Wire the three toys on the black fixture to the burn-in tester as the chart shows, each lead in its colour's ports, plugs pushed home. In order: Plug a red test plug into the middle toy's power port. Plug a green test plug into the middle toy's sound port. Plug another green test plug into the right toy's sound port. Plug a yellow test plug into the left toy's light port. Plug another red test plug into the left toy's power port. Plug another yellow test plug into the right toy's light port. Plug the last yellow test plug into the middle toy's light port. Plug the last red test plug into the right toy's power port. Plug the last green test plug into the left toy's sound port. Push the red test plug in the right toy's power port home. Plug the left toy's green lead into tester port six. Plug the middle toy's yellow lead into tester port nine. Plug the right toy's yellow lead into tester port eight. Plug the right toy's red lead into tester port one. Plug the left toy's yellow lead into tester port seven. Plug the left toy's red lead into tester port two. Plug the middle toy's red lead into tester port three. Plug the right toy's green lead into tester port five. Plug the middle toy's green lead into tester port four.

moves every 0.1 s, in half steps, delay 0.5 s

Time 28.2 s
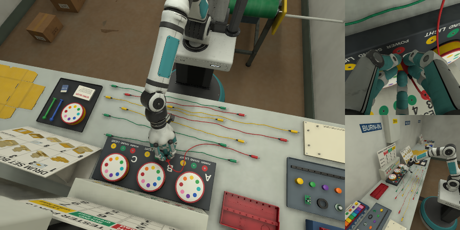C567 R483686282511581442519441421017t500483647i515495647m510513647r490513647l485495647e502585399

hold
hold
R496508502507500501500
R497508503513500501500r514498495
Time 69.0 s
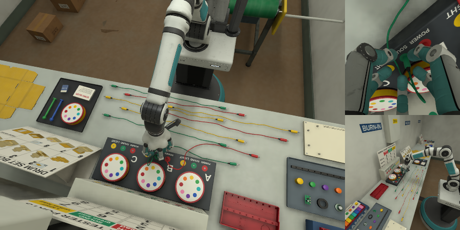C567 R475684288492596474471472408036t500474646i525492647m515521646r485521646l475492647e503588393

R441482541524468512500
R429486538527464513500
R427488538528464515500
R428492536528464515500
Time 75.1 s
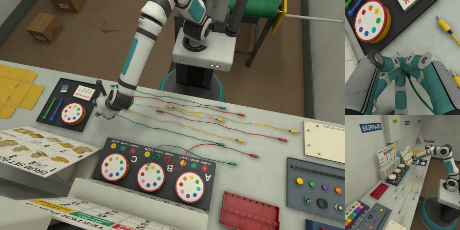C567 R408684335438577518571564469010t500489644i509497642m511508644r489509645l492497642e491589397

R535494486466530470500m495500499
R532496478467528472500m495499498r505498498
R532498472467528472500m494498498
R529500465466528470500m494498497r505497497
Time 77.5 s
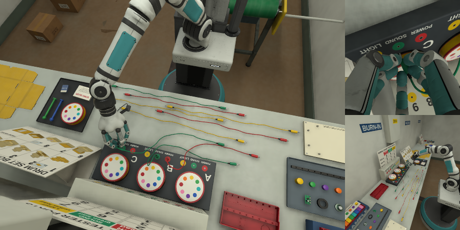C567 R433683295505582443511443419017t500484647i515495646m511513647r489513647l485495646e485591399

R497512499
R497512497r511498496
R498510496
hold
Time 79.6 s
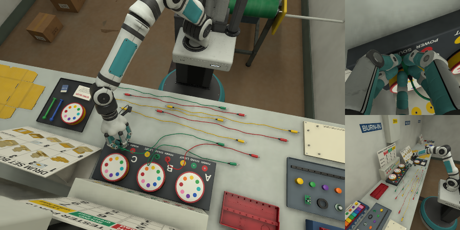C567 R434688296505588454511453412018t500484647i515495646m510514647r489514647l485495646e484593395

R498504494508502499500t500492500i508498500m493506495r508504495l491497500
R498500490513502499500t500492500i508497501m494508496r507506496
R497498486515504500500i506498500m495508497r506507496
R495494483515504500500i503499500m496508499r506507498
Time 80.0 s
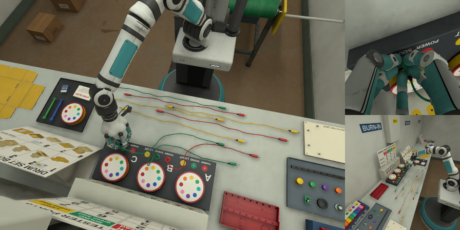C567 R434688296504589455511455411017t500484647i515495646m510513647r489514647l485495646e484593395

R495490478513504501500m496509500r505508499
R495490476512504502500m496510501r504508501l499500500
R494494481512504502500m500505502r500504502
R495498489m505500503r495500503
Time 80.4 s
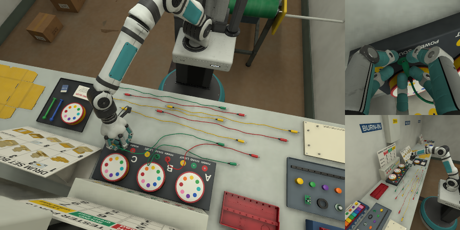C567 R434689296504592461510461408026t500475647i523493647m511516644r489516644l477493646e483594393

R498502494502502499500m507496503r493497503
R497502497r494497502
hold
hold
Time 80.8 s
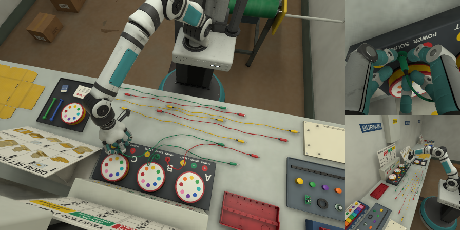C567 R433687293503595469508469405034t500474647i525492646m508524643r493523643l476492646e483598389

hold
Rt500504500i497501500m498497500r502497500l503501500
Rt500505500i496501500m497495500r503496500l504501500
Rt500505500i496501500m497495500l504501500
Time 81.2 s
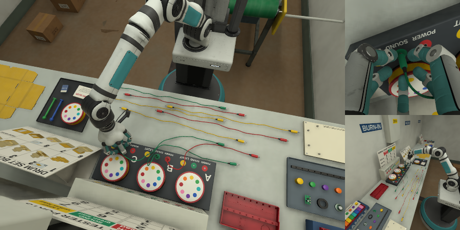C567 R433686292502596472506472404036t500474647i525492646m515522647r486522646l475492646e483599388

Rt500505500i495501500m496495500r503496500l505501500
Rt500505500i495501500m496495499r503496500l504501500
Rt500505500i495502500m496495499r503496500l505501500
Rt500505500i495502500m497495500r503496500l505502500
Rt500505500i495502500m497496500r503495500l505502500
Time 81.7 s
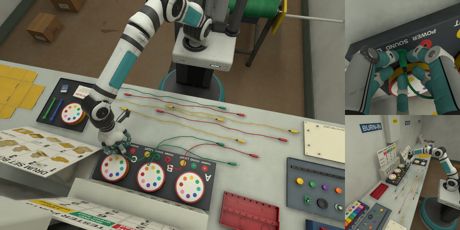C567 R433686292502596472506472404029t500478647i522493647m513518647r487519647l478493646e483599388

Rt500505500i495502500m497496500r503495500l505502500
Rt500502500i495502500m499499500r503495500l505502500
R497506497t500500499i499500499m500499499r504495499l505502499
R497512497r501498499l506502500
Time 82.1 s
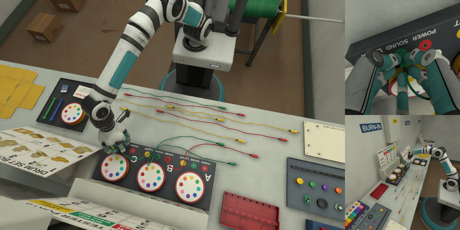C567 R433686292502596472506472404018t500483647i518494647m510513647r489515647l482494647e483599388

R497518499i500500499r501499499l506502499
R498520501t500505497i492502496m495493495r505492495l507502495
R497520499t500517490i477507485m485480484r515479483l522507483
R497520499t500526482i465511471m478470471r522469469l533511469
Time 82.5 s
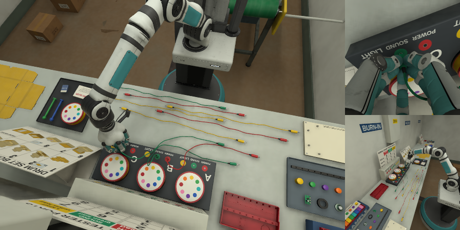C567 R433686292502596472506472404010t500487648i513496648m508512648r493510648l488496647e483599388

R499520498t500527480i462512466m476468466r524468464l536511465
hold
R497518497r523468464l536509466
Ri464511467
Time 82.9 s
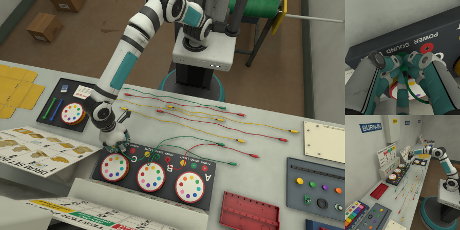C567 R433688292502596472506472404008t500488646i513496646m508511646r494509647l490497647e482599387

hold
hold
R497518497
R497520499
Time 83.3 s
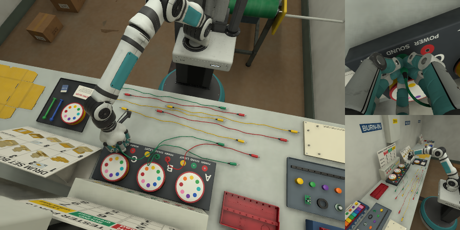C567 R433689292502596472506472404005t500490645i511497645m507510646r494508646l491499645e482599387

hold
R497520499
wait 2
R497516499
hold
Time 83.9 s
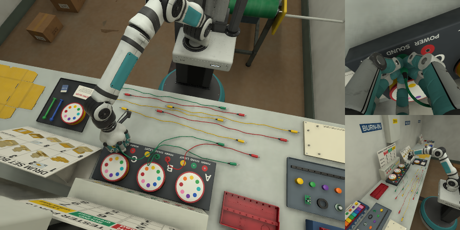C567 R433689292502596472506472404005t500490645i511497645m507510646r494508646l491499645e482599387

hold
R497508499t500522484i467510472m479471471r521471469l532508471
R497510499t500508493i483505487m490485486r510486485l515503487
R497510499t500491500i505498498m503504498r496505497l493496498
R497506499t500484502i513495501m508511501r491513500l484493501
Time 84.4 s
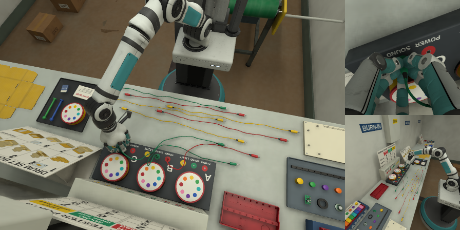C567 R433690292502596472506471404005t500490645i511497645m507510646r494508646l491499645e482599387

R497500499t500483503i515494502m509513502r490514502l483493502
R495494498t500490502m508511502r492512503l487495503
R495492498t500495501i505498501m503504501l495498501
R497488497t500500501i500500501
R496486502t500501500i499501500m499499500r498504501l501500500
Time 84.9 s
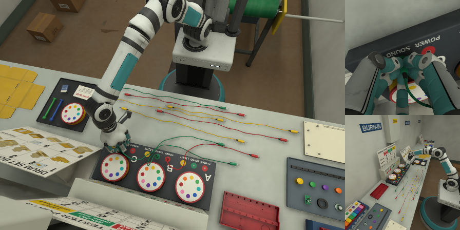C567 R434690292502596472506472404006t500489644i512497645m507510645r493508646l490498645e482599387

R497486510
R497492519r501499500
R495496524m500499500r502497500
R493498526
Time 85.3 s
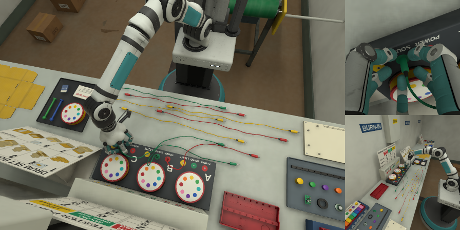C567 R433689293502596472506472404038t500473647i526491646m516523646r485521646l474492646e482599388

R492500529
R493496531
R496490532501502497500
R505480533504508494500
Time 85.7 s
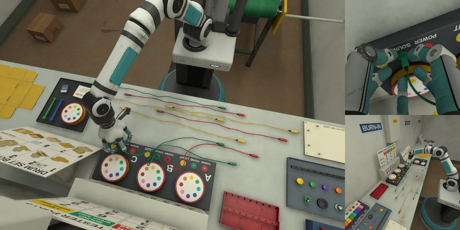C567 R433685295502596472506472404039t500474647i525492646m515522647r483524647l475492646e483597390

R522474532507514491500
R551472520512524487500
R579478503515530483500
R592488493516532481500
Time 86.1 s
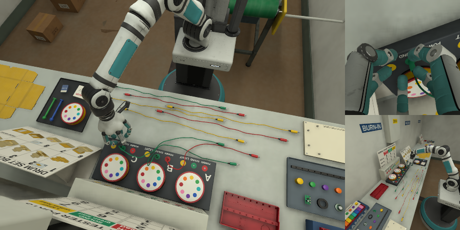C567 R432684302502596472506472404036t500474647i525492646m515521647r485521647l475492646e485593395

R593492490516534481500
R592492488516534481500
R594492488513532480500
R597494489513532480500
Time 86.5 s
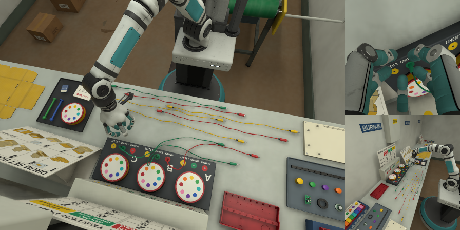C567 R437679309505597475497475403036t500474647i525492646m515521647r485521647l475492646e489589400

R598496491515532479500
R595498489515532479500
R592498488513532480500
R592498488514532481500
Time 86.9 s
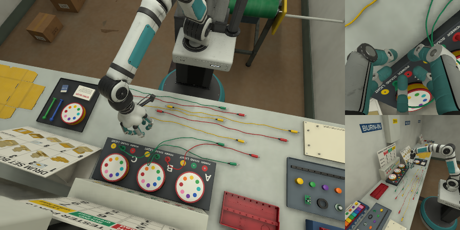C567 R460675308514598485466490406036t500474647i525492646m515521647r485521647l475492646e495586400

R594498488515534479500
R594502486515534479500
R589506485515534479500
R590508487513534480500
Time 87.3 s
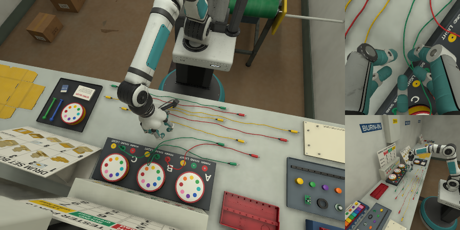C567 R480673307523597490446504416036t500474647i525492646m515521647r485521647l475492646e501585400

R590508487513534480500
R588510488515534479500
R588514488515534479500
R589516490513534480500
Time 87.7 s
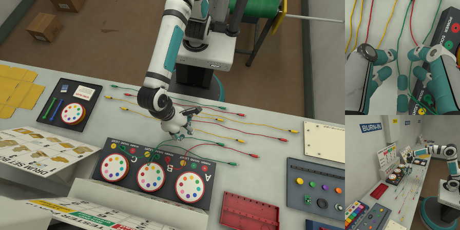C567 R504672305536593493427524436036t500474647i525492646m515521647r485521647l475492646e505584400

R589516492515536479500
R587518491515536479500
R584520488515536479500
R580528489515536479500
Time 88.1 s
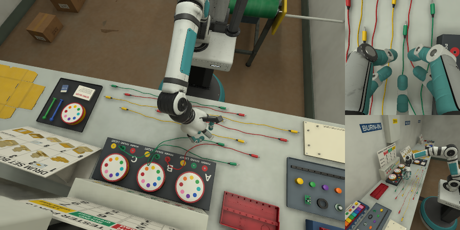C567 R525673302548587492418541460036t500474647i525492646m515521647r485521647l475492646e509584399

R573536490513536480500
R553548492512530482500
R528556495509524485500
R509552496506518489500
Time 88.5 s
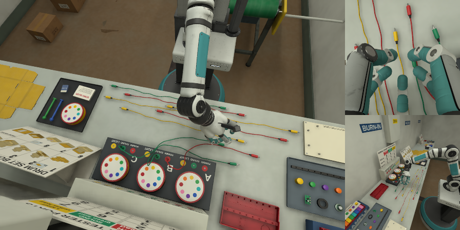C567 R546676300558581487418557488036t500474647i525492646m515521647r485521647l475492646e513584399

R501540497503512492500
R497524499
hold
R497504497
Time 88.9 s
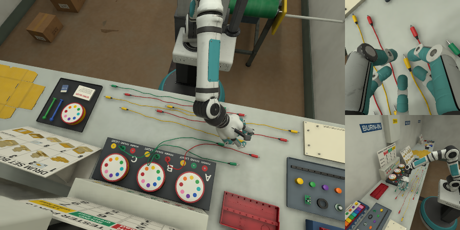C567 R561682299564574481427567513036t500474647i525492646m515521647r485521647l475492646e517585397

hold
R499506498
R504512505500498500500
R507520508501494502500
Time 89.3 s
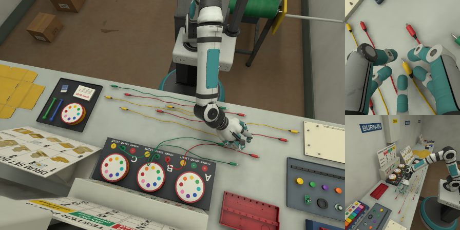C567 R564691298567570476434571524036t500474647i525492646m515521647r485521647l475492646e517587394

R507530508
R506534504
R501530502500498500500
R496522500
R495512498
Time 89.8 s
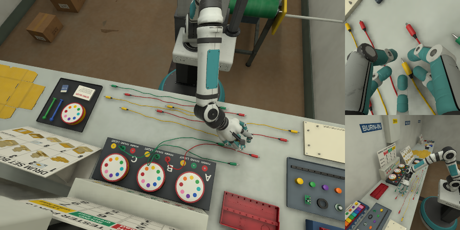C567 R564692299567570476434571524036t500474647i525492646m515521647r485521647l475492646e517587393

hold
Rm500503501r500503501
hold
Rt500502500i499500500m499501501r501501501
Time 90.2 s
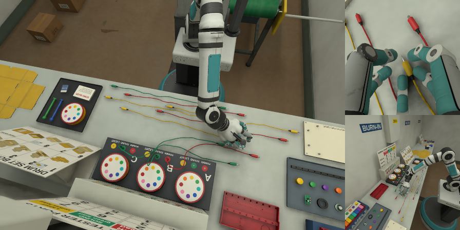C567 R566698300567571478432570522036t500474647i525492646m515521647r485521647l475492646e518589390

R499508498t500505500i495501500m497498501r503498501l504502500
R499510498i492502500l507503500
R497512499t500505500i496501500m497498500r503497500l509503500
R497512499t500505500i495502500m497498500r504497500l504501500
Rt500505500i496502500m497499501l504501500
R499506498t500503499i495502498m497499499r504499499l504501498
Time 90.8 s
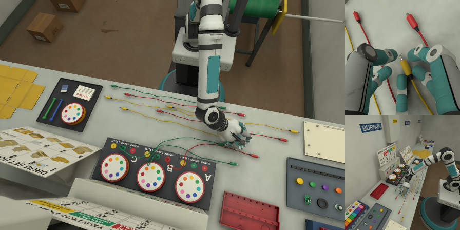C567 R566699300567571479432570522033t500474647i525492646m515519646r485519646l475492646e518589390

R499496498t500506497i490503495m493495496r507495496l510503495
R499484498t500509495i486504493m490491493r510490493l514504493
R497472497l511504494
R497468497i493503496
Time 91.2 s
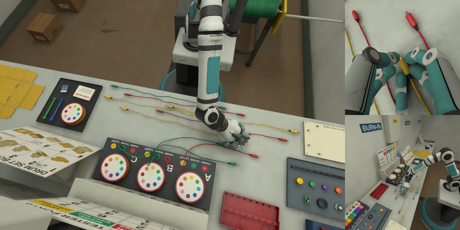C567 R565700300567571478432570522021t500480647i519494647m512513645r488513646l482494647e518589389

R497476497
R498488496t500504498i495502497l505502497
Rt500496503i508498504m498504502r501505502l493498504
R497502499m498505503r501506502
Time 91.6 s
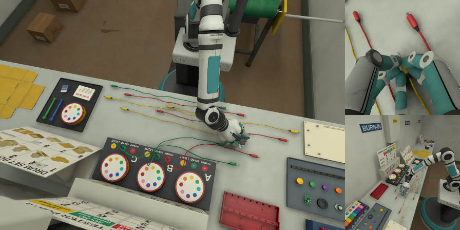C567 R566698300567571479432570522012t500487644i510496643m511510645r489510645l490496643e518589390

Rm498505503r502506502
Ri503499502m497504501r503504501
Rm496502500r504502500
Rr504501499
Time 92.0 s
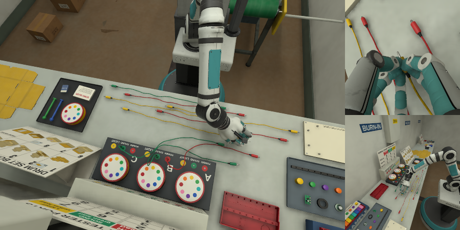C567 R566693300567571478432570522011t500488644i508497642m511509644r489509645l492497642e518587393

Rm495499499r505500499
R497490499497496503500m495498498r505499498
R497468499492490507500r505498498
R490452502486480512500m494497497r506497498
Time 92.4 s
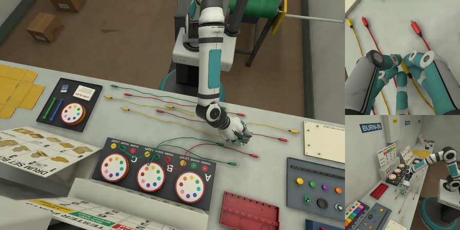C567 R566692300567571478432570522020t500484647i515495646m512515648r488515648l486495646e518587393

R476448505480470519500m494497497r506497497
R465458510477466522500m494497497
R458472515476464525500m494497497r507497497
R456484518476464525500m493498496r507498497
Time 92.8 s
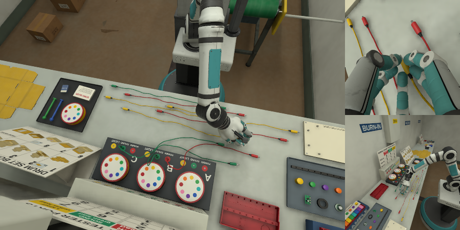C567 R566692300567571479432570521021t500484647i516495647m512516649r488516648l485495646e518586394

R454488519475464523500m493498496r507498497
R451492518475464523500
R451494518476464525500m492498497
R453496517476464525500r508498497
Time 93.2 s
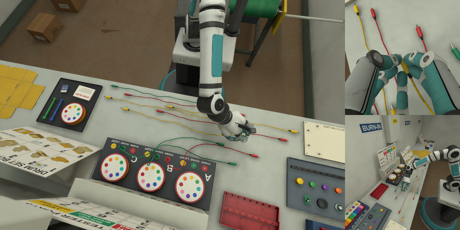C567 R562680302561577480421561496019t500484647i516495647m511514648r489514647l485495646e517583401

R451498518476464525500
R448500517476464525500
R450500514476464525500m491498498
R450500510476464525500r509498497
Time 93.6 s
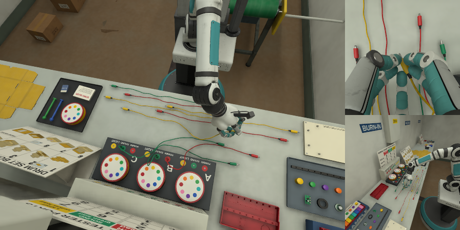C567 R552677306552583480417542463017t500484647i516495647m511513646r489513647l485495646e516580409

R450500503476464525500
R446500496476464525500m490499497
R444500490476466525500
R443502482476466525500m490499496r510499497
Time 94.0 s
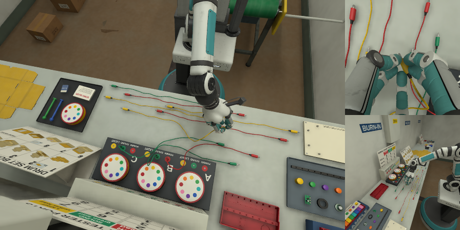C567 R542676310543587476424520438017t500484647i516495647m511513646r489513647l485495646e516578416

R442504474475464523500
R444506464477464522500r510498496
R443506456477466524500m490499496r511498496
R444506447476466525500
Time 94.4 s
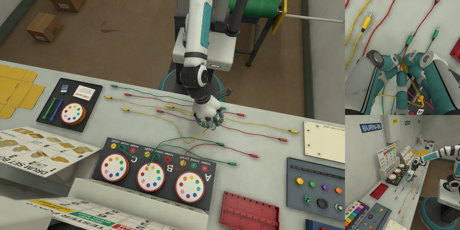C567 R530675312533589468446490416017t500484647i516495647m511513647r489513647l485495646e515577421

R443506439475466523500m489499496
R442510433477468522500
R444512430477468522500
R448520437478472520500r512499496
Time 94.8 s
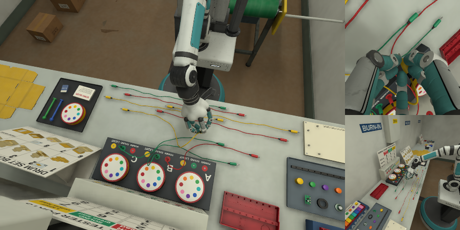C567 R518675306527587459474466410017t500484647i516495647m511513647r489513647l485495646e514577420

R458530444483476516500m488499496
R471534456487484512500
R484534470492490507500
R491524484
